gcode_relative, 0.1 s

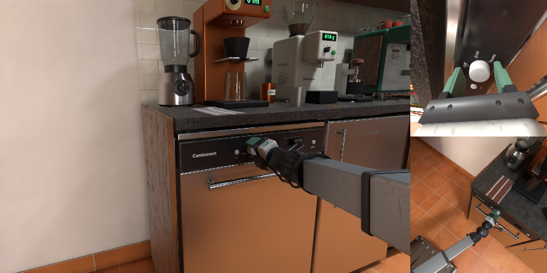R 926 -239 779, 100 0 0, 0 -50 -87, 58. Camera 290 198 988, 91 -37 -21, -38 -93 -1

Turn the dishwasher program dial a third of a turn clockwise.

G91 G1 X1.0 Y0.1 Z0.1
